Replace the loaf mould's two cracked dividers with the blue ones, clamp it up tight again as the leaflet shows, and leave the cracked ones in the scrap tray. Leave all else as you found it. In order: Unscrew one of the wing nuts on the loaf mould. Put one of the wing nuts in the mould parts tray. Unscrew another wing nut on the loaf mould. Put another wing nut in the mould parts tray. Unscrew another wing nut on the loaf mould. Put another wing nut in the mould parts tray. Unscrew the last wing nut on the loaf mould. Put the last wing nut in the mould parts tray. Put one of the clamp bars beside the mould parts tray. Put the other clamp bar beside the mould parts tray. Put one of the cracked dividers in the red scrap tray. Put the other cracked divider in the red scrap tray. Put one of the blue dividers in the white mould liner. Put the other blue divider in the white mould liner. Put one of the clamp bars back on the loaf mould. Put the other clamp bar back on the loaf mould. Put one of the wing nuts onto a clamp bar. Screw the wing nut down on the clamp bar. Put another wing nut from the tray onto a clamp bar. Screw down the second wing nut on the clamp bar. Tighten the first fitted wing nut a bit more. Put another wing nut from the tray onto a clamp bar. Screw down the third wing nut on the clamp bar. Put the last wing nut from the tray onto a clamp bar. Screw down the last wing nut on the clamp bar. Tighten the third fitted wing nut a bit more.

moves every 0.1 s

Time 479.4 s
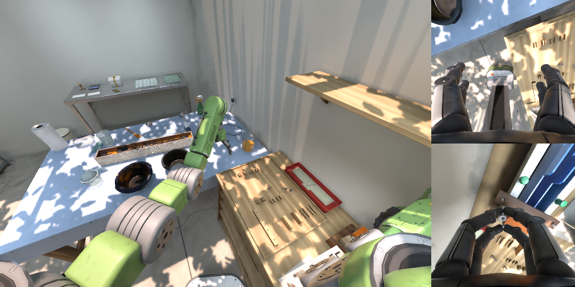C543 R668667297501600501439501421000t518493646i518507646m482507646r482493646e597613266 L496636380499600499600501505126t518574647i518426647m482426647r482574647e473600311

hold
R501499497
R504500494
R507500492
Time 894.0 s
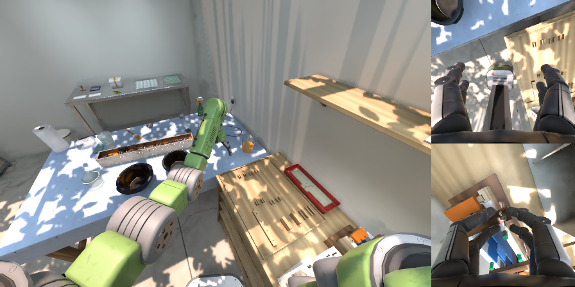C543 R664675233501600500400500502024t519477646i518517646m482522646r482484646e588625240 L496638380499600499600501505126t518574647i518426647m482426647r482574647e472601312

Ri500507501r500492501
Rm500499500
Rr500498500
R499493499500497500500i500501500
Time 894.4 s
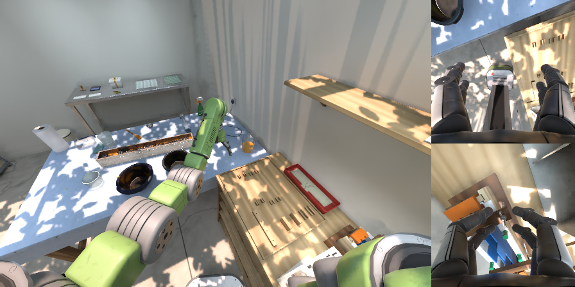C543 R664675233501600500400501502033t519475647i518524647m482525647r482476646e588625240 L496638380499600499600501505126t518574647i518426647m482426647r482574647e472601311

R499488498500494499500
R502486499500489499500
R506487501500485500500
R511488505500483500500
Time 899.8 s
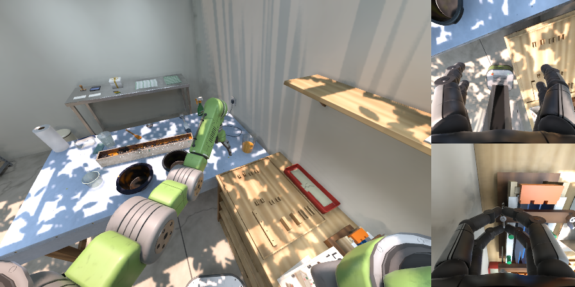C543 R695676247501600501409501459000t519492646i518506644m482509645r482494645e617606245 L496638380499600499600501505126t518574647i518426647m482426647r482574647e472601311

R499499499500521500500
R499498499500521500500
R499498499500521500500
R499499499500521500500
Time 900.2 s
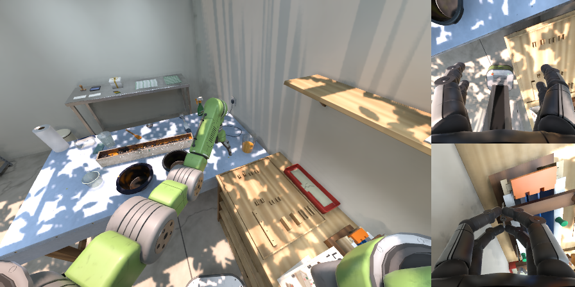C543 R695676247501600501401501489000t519492646i518506644m482510646r482495644e617606245 L496638380499600499600501505126t518574647i518426647m482426647r482574647e472601311

R499499499500521499500m500488495
R498498499500521499500
R499498499500520500500
R499499499500513500500
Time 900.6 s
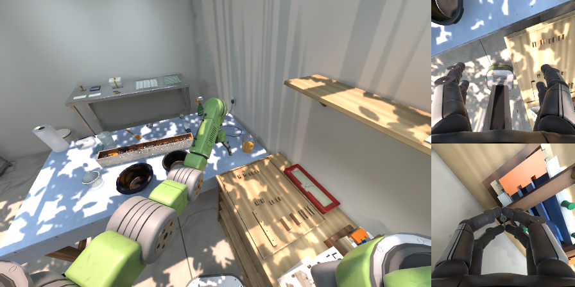C543 R695676247501600500401501515000t519491646i518505644m482510646r482495644e617608245 L496638380499600499600501505126t518574647i518426647m482426647r482574647e472601311

Ri500494497m500489495r500504498
hold
hold
R499498499500508500500
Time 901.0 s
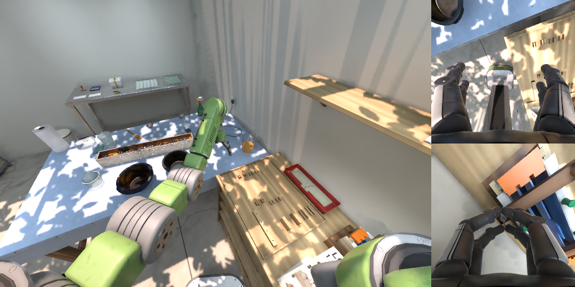C543 R695676246501600500402501520000t519491646i518505644m482510646r482495644e617608245 L496638380499600499600501505126t518574647i518426647m482426647r482574647e472601311

R499498499500516500500m500487495
R499498499500519500500
R499498499500519500500
R499498499500519500500
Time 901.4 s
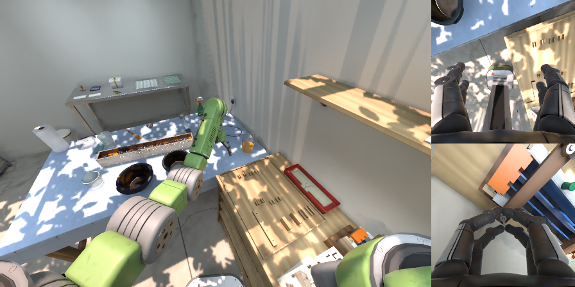C543 R695676246501600500411501545000t519491646i518505644m482510646r482495644e617608245 L496638380499600499600501505126t518574647i518426647m482426647r482574647e472601311

R499498499500520500500m500488495
R499498499500520500500
R499498499500520500500
R499498499500520499500
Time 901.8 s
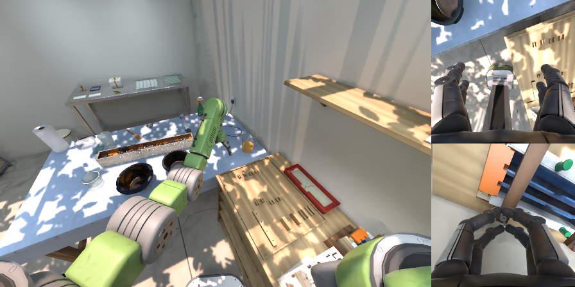C543 R695676246501600499427501568000t519491646i518505644m482510646r482495644e617608245 L496638380499600499600501505126t518574647i518426647m482426647r482574647e472601311

R499498499500518499500
R500498499500512500500
hold
hold
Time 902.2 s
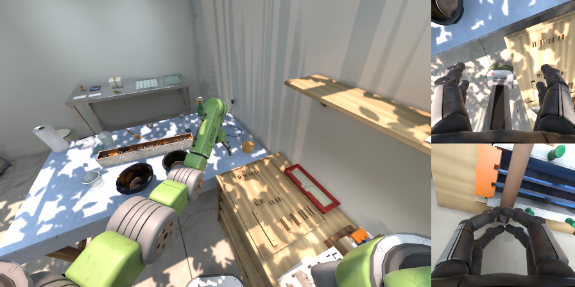C543 R695676246501600499437501578000t519491646i518505644m482511646r482495644e617608245 L496638380499600499600501505126t518574647i518426647m482426647r482574647e472601311

Rt499509496i500496498m500487494
R499499499500501499500
R499499499500507499500
R499498499500513500500
R500498499500516500500
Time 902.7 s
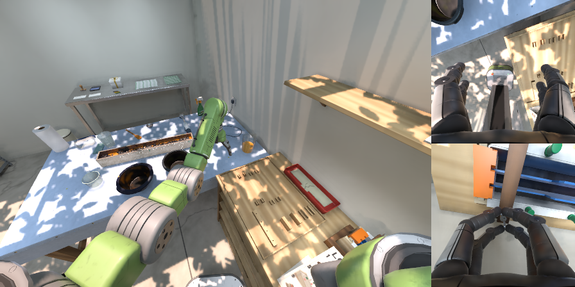C543 R695676246501600499444501583000t519491646i518505644m482511646r482495644e617609245 L496638380499600499600501505126t518574647i518426647m482426647r482574647e472601312

R500499499500516500500
R499499499500511500500
Rt500508496r501502499
hold
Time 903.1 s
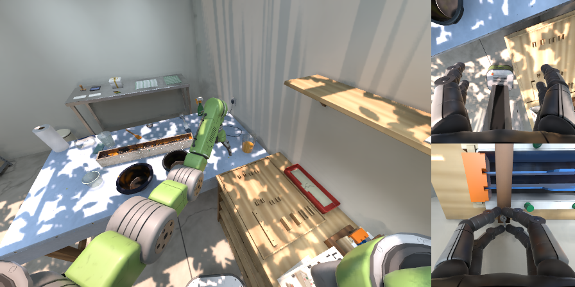C543 R695676246501600499457501590000t519490646i518505644m482511646r482496644e617609245 L496638380499600499600501505126t518574647i518426647m482426647r482574647e472601312

hold
R499498499500507500500
R499498499500514500500
R500499499500517499500
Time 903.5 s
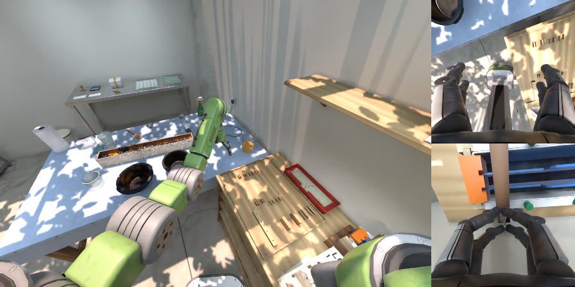C543 R694676246500600499466501594000t519490646i518504643m482511646r482496644e617609245 L496638380499600499600501505126t518574647i518426647m482426647r482574647e472601311

R500499498500516499500t499509496i501498499
R500498498500511500500
hold
R500499499i501499500m501485494r501501500
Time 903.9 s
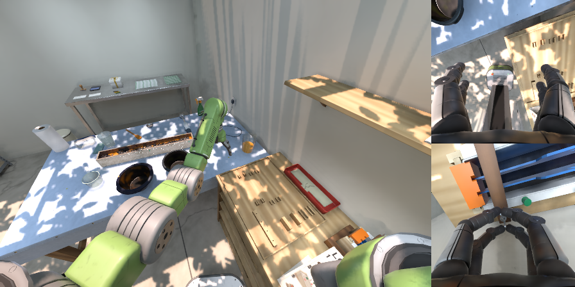C543 R695676246500600499480501598000t519490646i518504643m482512646r482496644e617609245 L496638380499600499600501505126t518574647i518426647m482426647r482574647e473601311

hold
R499499499500500500500 L499496498
hold
hold
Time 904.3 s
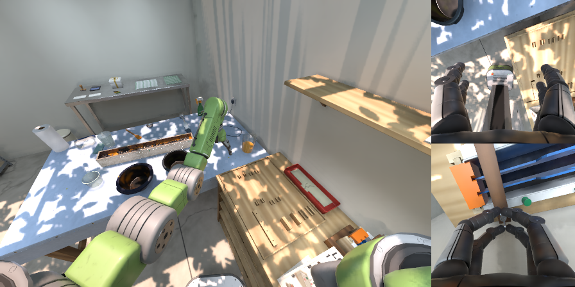C543 R694676246500600499480501598000t519490646i518504644m482512646r482496644e617609245 L496637380499600499600501505126t518574647i518426647m482426647r482574647e473601312

hold
Rt499508497i501499500m501487495r501501500
Rt500504499m500494498
Rt500499500i500501500m500501500r500499500
hold
Rt500498500i500502500m500502500r500498500
Ri500503500m500502500r500497500
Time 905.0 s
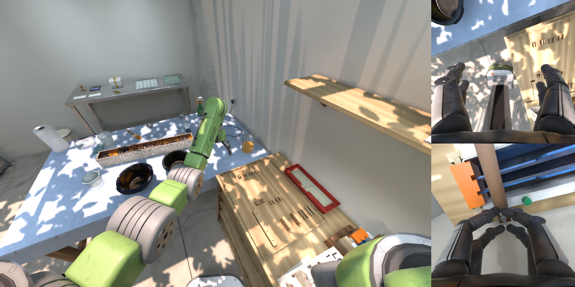C543 R694676246500600499481501598002t519487647i518505644m482514646r482495644e617609245 L496637380499600499600501505126t518574647i518426647m482426647r482574647e472601312

Rt500496499i500506500m500504499r500494500
Rt500490500i500514502m500510500r500486502
Rt500488500i500517502m500512500r500483502
Ri500515502m500508501r500485502
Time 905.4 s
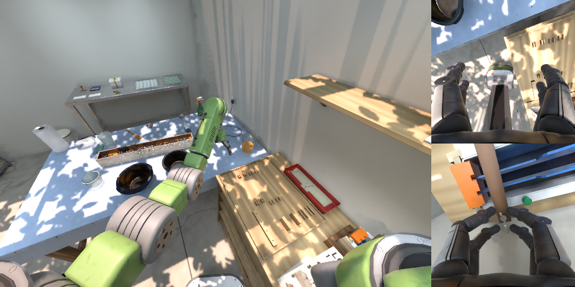C543 R694676246500600499481501598022t519478647i518516645m482522646r482484646e617609245 L496637380499600499600501505126t518574647i518426647m482426647r482574647e472601312

Rm500504500
hold
Rm500501500
R498492499r500499500
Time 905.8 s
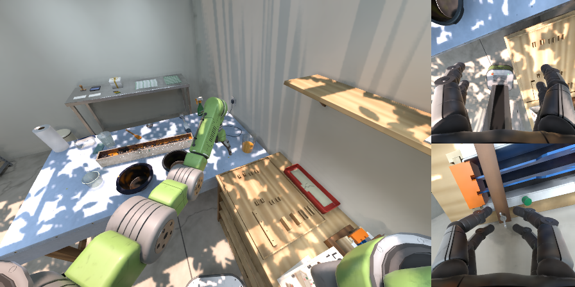C543 R694676246500600499481501598035t519474647i518525646m482526646r482475646e617609245 L496637380499600499600501505126t518574647i518426647m482426647r482574647e472601312

R497484498500498499500
R490478500500497499500
R480476503500497500500
R471477506
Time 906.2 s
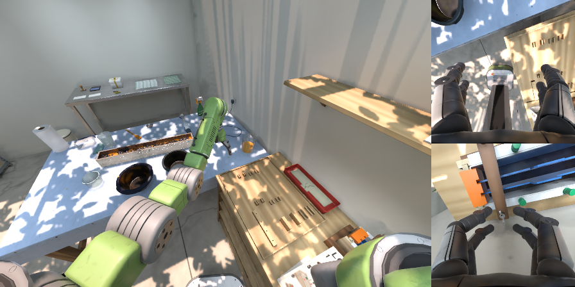C543 R691668247501600499477502597035t519474647i518525646m482526646r482474646e613612245 L496637380499600499600501505126t518574647i518426647m482426647r482574647e472601312

R466482508500498501500
R464487509500497501500
R465490509
R466492509500498502500
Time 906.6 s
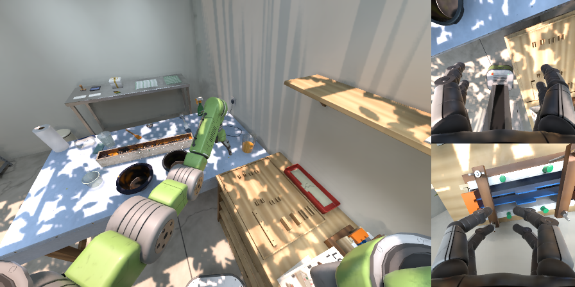C543 R677662251502600499475502597035t519474647i518525646m482526646r482474646e602620247 L496637380499600499600501505126t518574647i518426647m482426647r482574647e472601312

R466493511500498502500
R465494512501498501500e472499505
R463495513500498501500
R467496511e473494504
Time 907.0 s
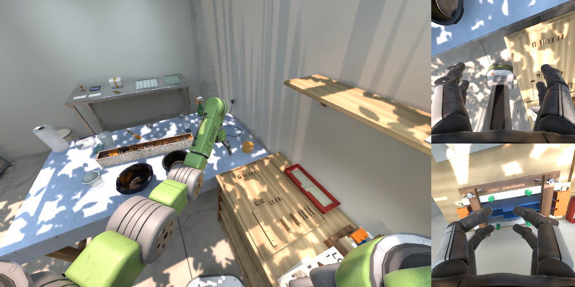C543 R663659256502600499472502596035t519474647i518525646m482526646r482474646e589621248 L496637380499600499600501505126t518574647i518426647m482426647r482574647e472601312

R474498508500499501500
R485500504
R494500501
hold
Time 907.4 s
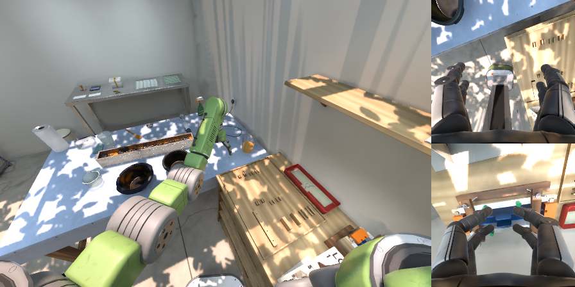C543 R657659258502600499471502596035t519474647i518525646m482526646r482474646e584620249 L497637380499600499600501505126t518574647i518426647m482426647r482574647e473601311

hold
R492499505t499498500i500502500m500502500r500498500e494494502
R483498512t499493500i500508500m500507500r500493500
R473497521t500488500i500513500m500513500r500487500e478492505
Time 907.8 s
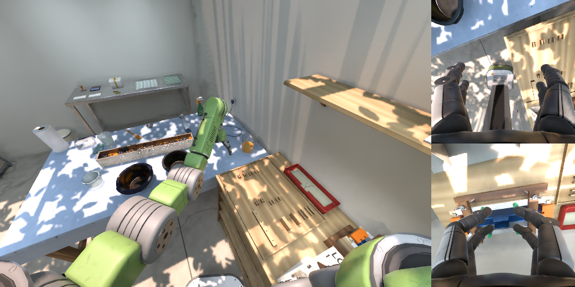C543 R653659261501600499471501596039t518472647i518527646m482528646r482472647e580619249 L496637380499600499600501505126t518574647i518426647m482426647r482574647e472601312

R466496527t500484500i500517500m500517500r500483500
R464495532t500482500i500519500m500518500r500481500e474493506
R465495533t500482500i500519500m500519500r500481500
R466496534t500482500i500519500m500519500r500481500
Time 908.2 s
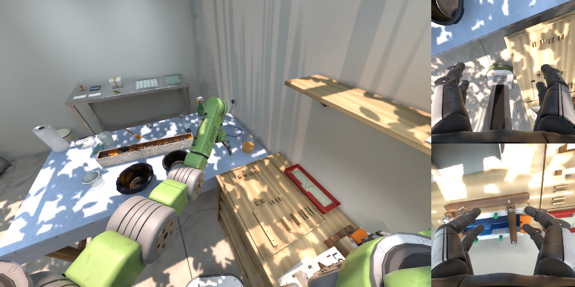C543 R640657274502600499471502596081t518451647i518548647m482548647r482452647e569617251 L497637380499600499600501505126t518574647i518426647m482426647r482574647e473601311

R467497534t500481500i500519500m500519500r500481500
R467497534t500486500i500517500m500517500r500483500
R467497535t500489500
R467497535
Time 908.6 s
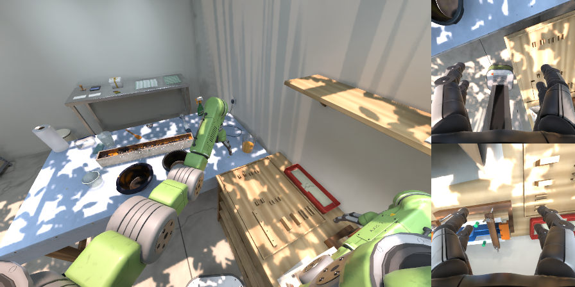C543 R628656287502600498471502596120t518432647i518568647m482568647r482432647e562618253 L497637380499600499600501505126t518574647i518426647m482426647r482574647e473601311

R468497535
R474497528t500501500
R481498520
R490498510
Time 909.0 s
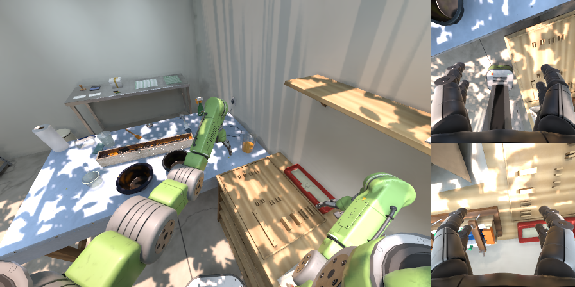C543 R616655301502600498471502596125t518430647i518571647m482571647r482429647e559618255 L497637380499600499600501505126t518574647i518426647m482426647r482574647e473601311

R496499503
hold
hold
hold
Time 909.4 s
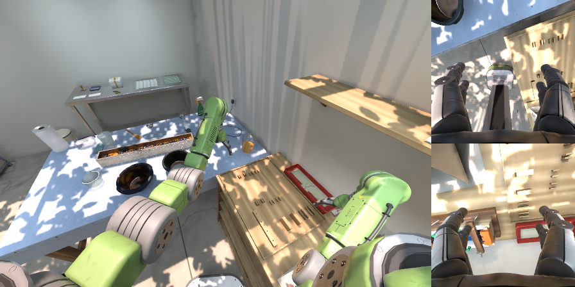C543 R615655302501600499471501596125t518430647i518571647m482571647r482429647e559618255 L497637380499600499600501505126t518574647i518426647m482426647r482574647e473601311

hold
hold
hold
hold
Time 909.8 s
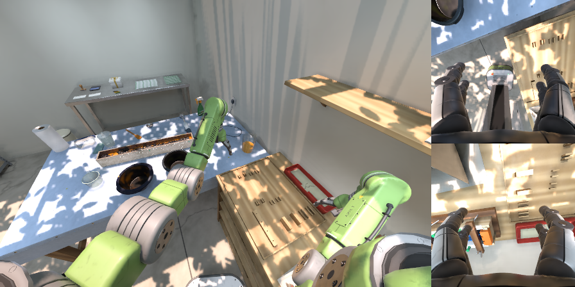C543 R615655302501600499471501596125t518430647i518571647m482571647r482429647e559618255 L497637380499600499600501505126t518574647i518426647m482426647r482574647e473601311

hold
hold
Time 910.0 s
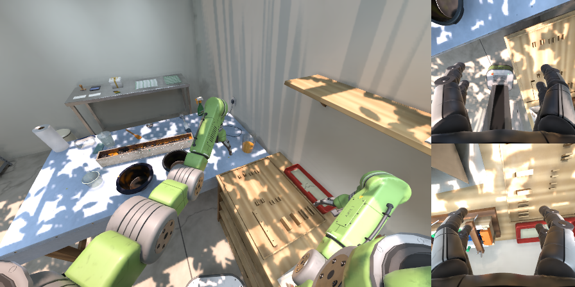C543 R615655302501600499471501596125t518430647i518571647m482571647r482429647e559618255 L497637380499600499600501505126t518574647i518426647m482426647r482574647e473601311

hold
hold
R499499499
done
